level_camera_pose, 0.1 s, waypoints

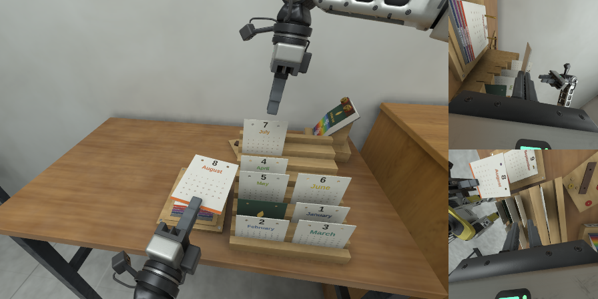R 105 192 411, -14 98 -16, 18 18 97, 18. L -57 335 263, 31 -12 94, 2 -99 -13, 1. Base. Head -21 37. Camera 475, 0 60 80, 100 0 0
R526548353486598484518518597018 L486584316531488594502401487001 B500500500 E500500

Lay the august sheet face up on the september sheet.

R526555362499600499513501599018 L481592334518509598502400508000 E501500
